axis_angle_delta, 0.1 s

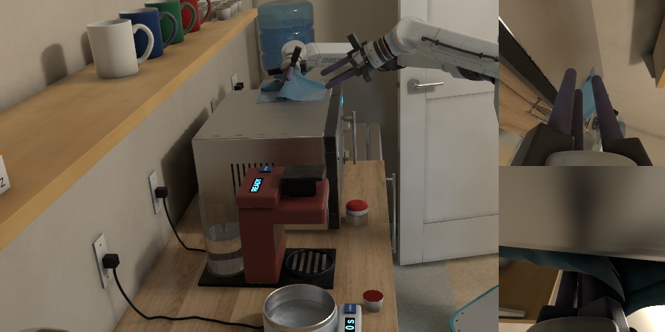R 628 -551 333, 70 70 -14, -50 33 -80, 9. L 686 -283 392, 51 -72 -47, 27 -38 88, 30. Camera 1713 889 793, -49 -78 -38, -82 56 -10

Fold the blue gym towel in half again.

right position: -0.1 -0.1 1.7; rotation: 0.76 0.64 -0.10 5.2; gripper: 0.4
left position: 0.0 0.0 0.0
